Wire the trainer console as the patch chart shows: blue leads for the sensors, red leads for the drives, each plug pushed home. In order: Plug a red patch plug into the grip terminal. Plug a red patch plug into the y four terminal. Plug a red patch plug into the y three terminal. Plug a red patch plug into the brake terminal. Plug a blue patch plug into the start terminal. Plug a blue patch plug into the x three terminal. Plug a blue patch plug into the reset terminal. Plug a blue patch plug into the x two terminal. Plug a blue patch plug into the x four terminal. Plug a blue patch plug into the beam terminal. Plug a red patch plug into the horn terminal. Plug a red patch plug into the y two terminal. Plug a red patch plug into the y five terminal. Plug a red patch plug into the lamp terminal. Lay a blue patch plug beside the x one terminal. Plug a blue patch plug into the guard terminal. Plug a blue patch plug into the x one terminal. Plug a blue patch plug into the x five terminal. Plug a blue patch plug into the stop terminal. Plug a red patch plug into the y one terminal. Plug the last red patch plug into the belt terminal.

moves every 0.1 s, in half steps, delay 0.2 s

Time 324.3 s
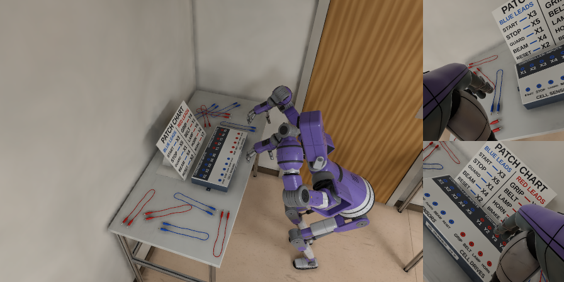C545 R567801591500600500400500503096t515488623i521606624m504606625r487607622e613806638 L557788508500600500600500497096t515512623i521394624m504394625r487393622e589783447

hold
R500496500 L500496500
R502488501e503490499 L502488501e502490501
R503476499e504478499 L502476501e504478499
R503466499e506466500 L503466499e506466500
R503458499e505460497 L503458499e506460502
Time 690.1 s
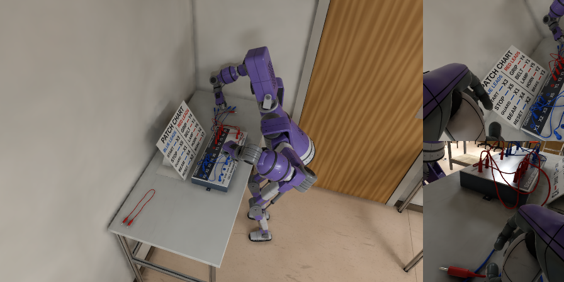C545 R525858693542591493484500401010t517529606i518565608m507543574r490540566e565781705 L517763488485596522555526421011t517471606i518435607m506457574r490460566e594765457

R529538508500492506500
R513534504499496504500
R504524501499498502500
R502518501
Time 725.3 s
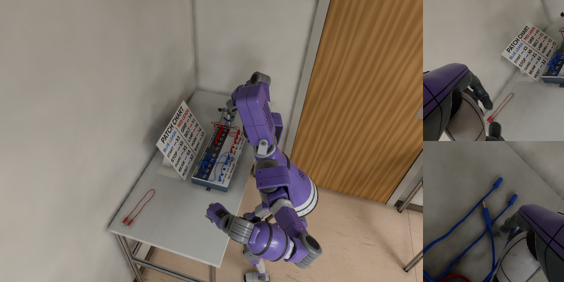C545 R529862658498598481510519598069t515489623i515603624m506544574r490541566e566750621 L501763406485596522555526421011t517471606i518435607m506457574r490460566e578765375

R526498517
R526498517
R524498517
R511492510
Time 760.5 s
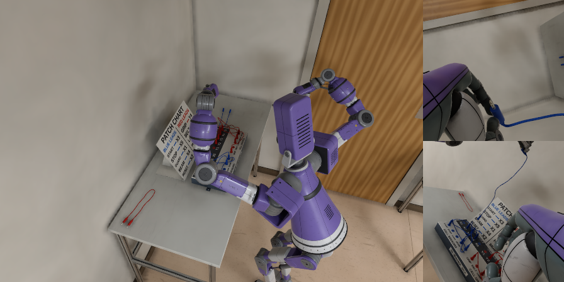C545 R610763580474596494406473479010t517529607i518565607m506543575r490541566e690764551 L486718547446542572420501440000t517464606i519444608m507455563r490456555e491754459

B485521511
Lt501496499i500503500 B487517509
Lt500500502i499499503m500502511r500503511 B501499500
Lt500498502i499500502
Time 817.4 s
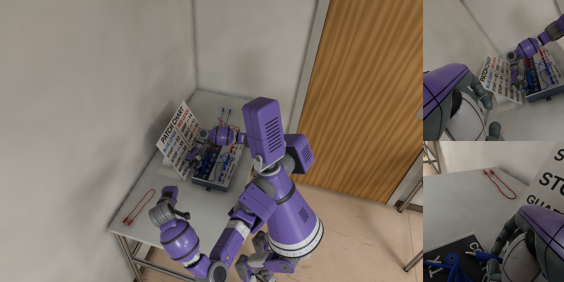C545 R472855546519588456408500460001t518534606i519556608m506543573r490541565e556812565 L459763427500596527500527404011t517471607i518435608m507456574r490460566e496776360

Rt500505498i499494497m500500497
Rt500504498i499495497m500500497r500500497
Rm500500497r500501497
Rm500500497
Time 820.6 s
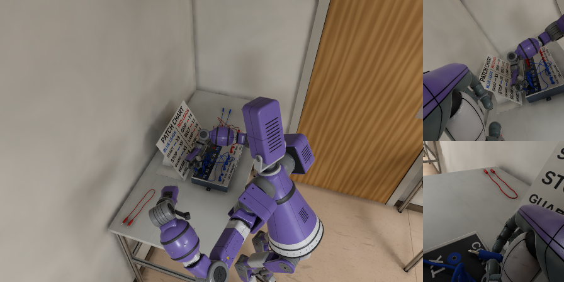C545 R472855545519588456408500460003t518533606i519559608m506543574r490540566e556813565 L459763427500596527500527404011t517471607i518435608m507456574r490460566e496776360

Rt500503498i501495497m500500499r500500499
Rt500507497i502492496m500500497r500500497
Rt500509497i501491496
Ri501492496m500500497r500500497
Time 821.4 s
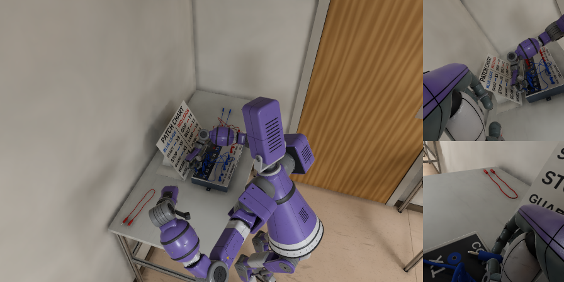C545 R472855545519588456408500460000t518534606i519555607m507543570r490540562e556813565 L459763427500596527500527404011t517471607i518435608m507456574r490460566e496776360

Rm500500497r500501497
hold
Ri500491495m500500497r500501498
hold
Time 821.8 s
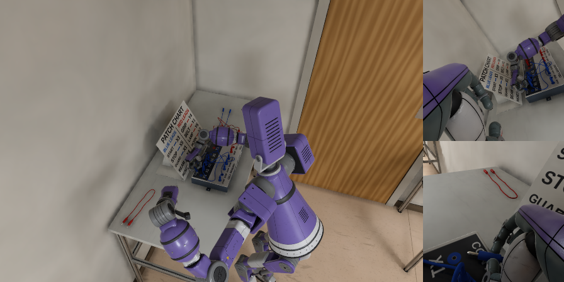C545 R472855545519588456408500460000t518534606i520556608m507543567r490541559e556813565 L459763427500596527500527404011t517471607i518435608m507456574r490460566e496776360

hold
Rm500501499r500501499
R500500500
R500494500
R500484500
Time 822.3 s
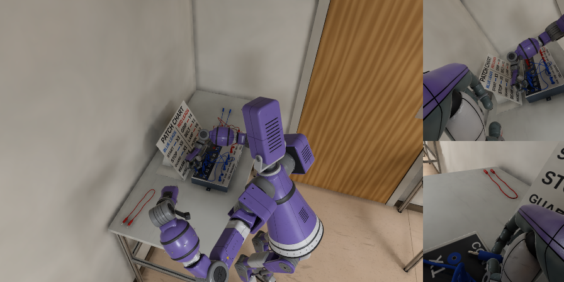C545 R472855545519588456408500460000t518534606i519555608m507544563r490542556e556813565 L459763427500596527500527404011t517471607i518435608m507456574r490460566e496776360

R500466500t500506497i501494497
R500450500504500501500t500504498i501496498
R501440498513502506500
R501438496528502512500m500500501r500500501e524466529
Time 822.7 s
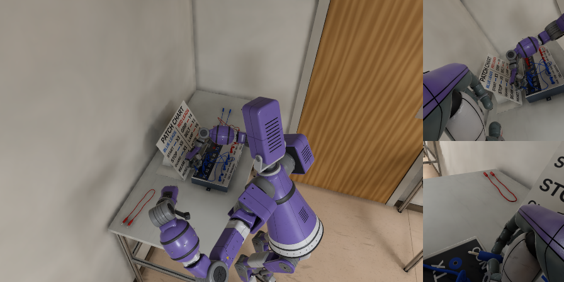C545 R472851545519588456408500460001t518534606i519555608m507544563r490543556e557812566 L459763427500596527500527404011t517471607i518435608m507456574r490460566e495776360

R504442493545504517500
R506446489556506523500t501505498i501494498
R506454487561506525500t501506497i501494497
R506462487563506526500t501507497i501493496m500501499r500500499
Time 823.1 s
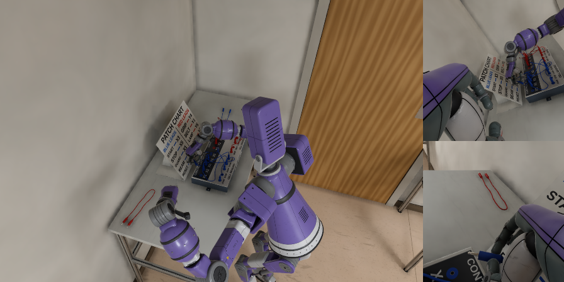C545 R472839545509597478407501463001t518534606i519556608m507544564r490543557e561806571 L459763427500596527500527404011t517471607i518435608m507456574r490460566e496776360

R507464485566506524500t500508496i501492495
R508466484566506522500t501509496
R505466485566506522500i502491495
R507468485566508522500
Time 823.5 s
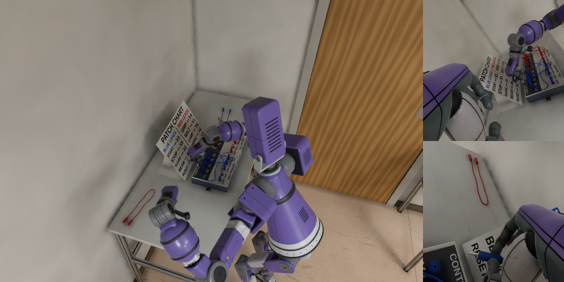C545 R473831544492597523406500467001t518534606i519555608m507545563r490543556e564800575 L459763427500596527500527404011t517471607i518435608m507456574r490460566e496776360

R510470482567508521500
R516476478568508519500
R525494470568508517500
R530518468563506515500e451514464
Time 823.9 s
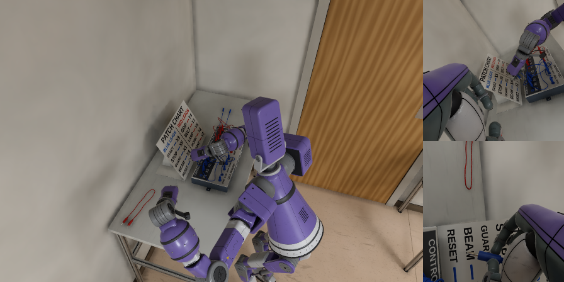C545 R475824542481574564404500472001t518534606i520555608m507545563r490543556e558798573 L459763427500596527500527404011t517471607i518435608m507456574r490460566e495776360

R522544474545504511500e466524469
R508558488523502506500e484528478
R501554498
R499540502
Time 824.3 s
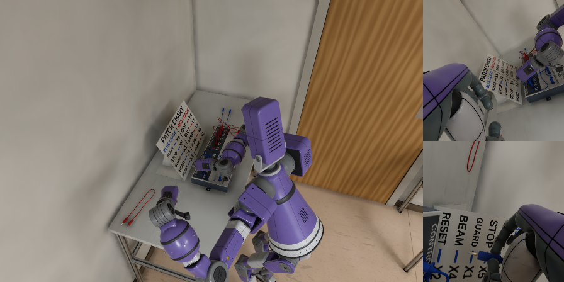C545 R479827537478544587403500476001t518534606i520555608m507545563r490543556e550800567 L459763426500596527500527404011t517471607i518435608m507456574r490460566e496776360

R500520500i501492496
Rt500506497i500495497r500501500
R500500500t500504498i500496498
Rm500499501r500500501
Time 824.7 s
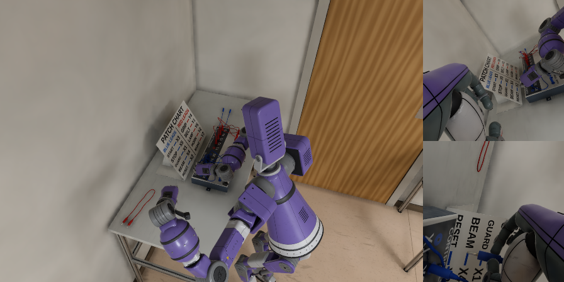C545 R479834538478542588403500476001t518534606i520555608m507545563r490543556e550804566 L459763427500596527500527404011t517471607i518435608m507456574r490460566e495776360

hold
R503506499499500504500
R503516497496500507500
R505528497494500506500
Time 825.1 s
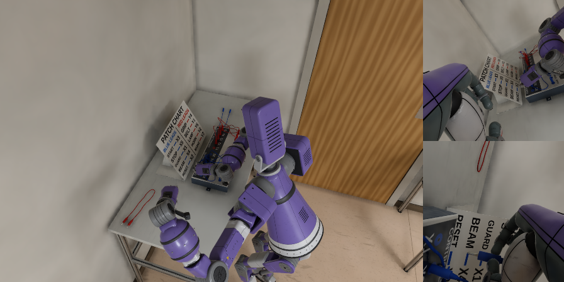C545 R479834538478542588403500476001t518534607i519556608m507545564r490543557e550804566 L459763427500596527500527404011t517471607i518435608m507456574r490460566e495776360

R503536499494500506500
R503538499
R501532498497500501500
R501518498
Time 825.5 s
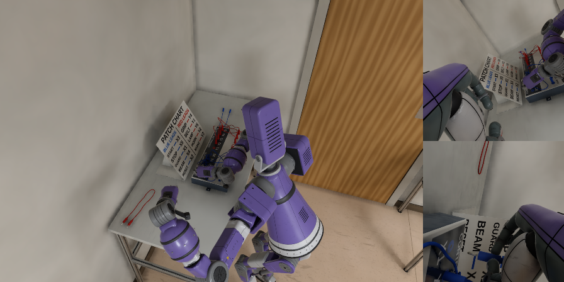C545 R480840537476545586403494476001t518534607i519556608m507544564r490543557e552808565 L459763427500596527500527404011t517471607i518435608m507456574r490460566e496776360

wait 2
R500500500
R498502499
R498506499e494498498
R499510497e495498496
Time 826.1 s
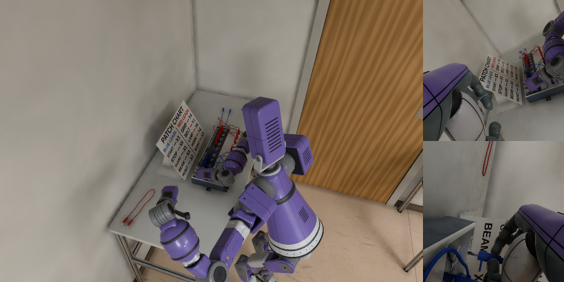C545 R480843537476545586403494476001t518534607i519556608m507544564r490543557e553810565 L459763427500596527500527404011t517471607i518435608m507456574r490460566e496776360

R500512500
R500510500
R499508502
R499504502
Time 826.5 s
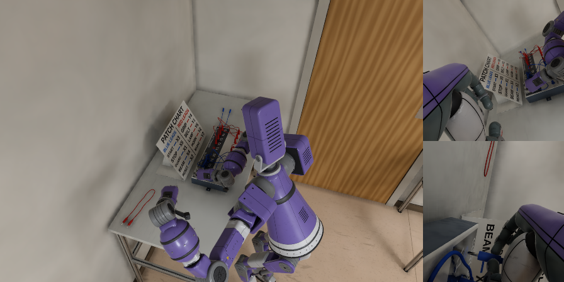C545 R480845536476545586403494476001t518534607i519556608m507544564r490543557e553810564 L459763427500596527500527404011t517471607i518435608m507456574r490460566e496776360

R500504500
R502506501
hold
R500504500
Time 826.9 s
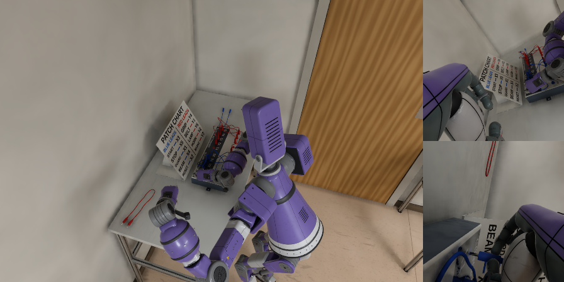C545 R479846537476545586403494476001t518534606i519556608m507544564r490543557e553811564 L459763427500596527500527404011t517471607i518435608m507456574r490460566e496776360

Rt501505497i501495497
Rt501506497i501494497
Rt501507497m500500499
Rt501508496i501492496r500500499
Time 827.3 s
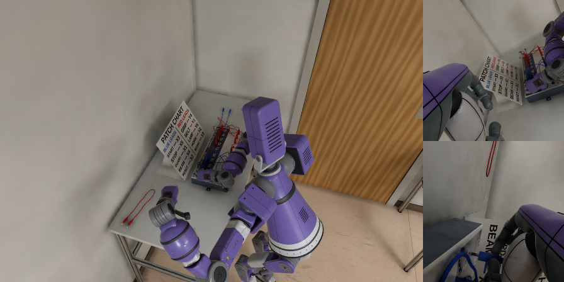C545 R479847537476545586403494476001t517534606i519556608m507544564r490543557e553811564 L459763427500596527500527404011t517471607i518435608m507456574r490460566e496776360

R502508501t502513493i502488492r499500500
R502516501t503517490i503484489
R500522500
R500522500t503518490r500500499
R500526500m500501500
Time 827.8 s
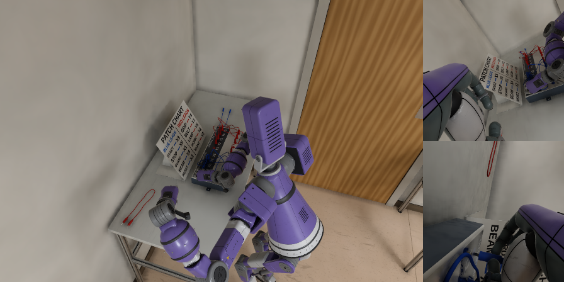C545 R480848537476545586403494476000t517535606i519556608m507544563r489543556e553812564 L459763427500596527500527404011t517471607i518435608m507456574r490460566e496776360

R500528500i504483489
R501522498
R501520498
hold
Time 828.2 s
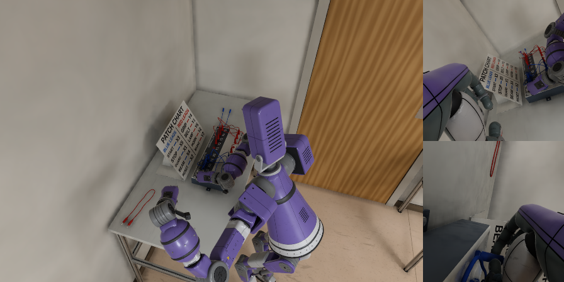C545 R480850537476545586403493476000t515535606i519556608m507545563r489543556e554813563 L459763427500596527500527404011t517471607i518435608m507456574r490460566e496776360

hold
R502506501500500500500t505515492i503484490 L495506526499500497500
R503498499t502507497i501492496 L492514556498502493500
R503490492t500499500i500500499 L487524595496504486500
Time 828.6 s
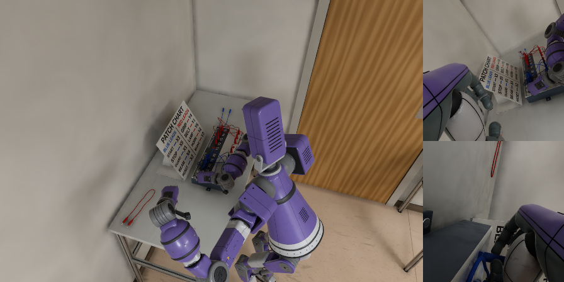C545 R480851537476545586403493476000t514535605i518556609m507545563r489543556e554814563 L459763427500596527500527404011t517471607i518435608m507456574r490460566e496776360

R505480485i500501500e487492496 L486528616496506482500
R504460482t499498499i500502499e482484498 L485528626493506477500
R503442486t500497500i500502500e482478502 L482528627492504474500
R501422492t501494500i499507499m500499503r500499503e484470505 L482530629492492474500
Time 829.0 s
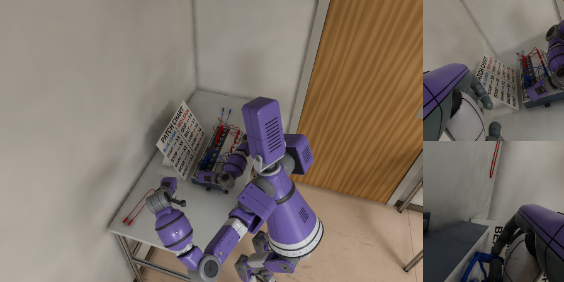C545 R480849535476545586403493476001t514535606i518557609m507545563r489543556e553813563 L457767443509597525499525403011t517471607i518435608m507456574r490460566e487774365

R500410494t502494501i499507499m500498507r500499505e481462506 L486530628493476477500
R499402496t502497501m500498507r500499505e479456506 L490528623494454479500
R499398496t503500501m500500507r501499506e479454506 L493530620495436484500
R500396500r501499505e479450506 L495526608496426492500
